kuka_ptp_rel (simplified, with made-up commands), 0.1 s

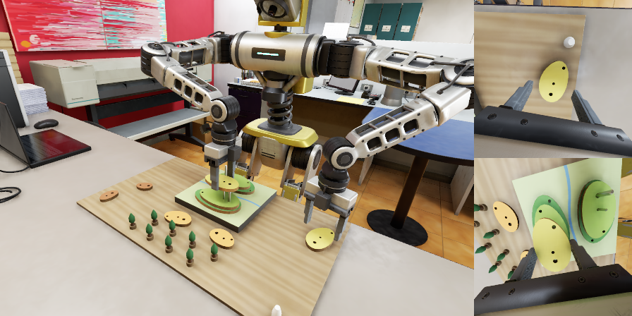R joints 86 8 -108 96 -96 72 -1, 368 27 114, 0 0 -100, -100 -1 0, 64. L joints 85 71 -124 119 -112 58 43, 316 310 56, 0 0 -100, 20 98 0, 76. Torso joints 440. Base. Camera 894 417 496, -76 -50 -43, -56 82 4

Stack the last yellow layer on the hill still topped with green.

R: PTP_REL {A1 -0.56, A2 -0.09, A3 -0.41, A4 -0.32, A5 -0.54, A6 -0.44, A7 0.00}
R: GRIP(54.0)
L: PTP_REL {A1 -1.39, A2 -0.98, A3 -0.17, A4 -1.23, A5 -0.81, A6 -1.31, A7 0.49}
